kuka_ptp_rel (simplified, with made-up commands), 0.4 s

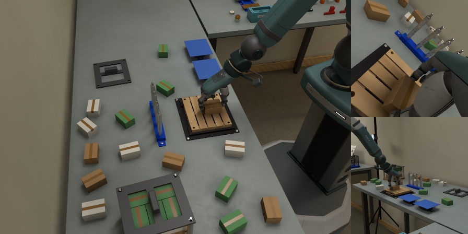R joints 18 12 133 -2 -4, 496 -127 50, -1 -4 -100, 97 -25 0, 37, tips 15 10 124, 15 79 126, 6 45 63. Torso joints 524. Base. Camera 927 483 769, -30 -62 -72, -90 44 -1

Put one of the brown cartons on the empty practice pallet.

PTP_REL {A1 -0.03, A2 0.09, A3 0.04, A4 -0.14, A5 0.02}
GRIP(42.5)
SET_thumb({thumb_x -0.3, thumb_y -14.2, thumb_z 0.6})
SET_index({index_x -0.9, index_y 14.3, index_z 1.2})
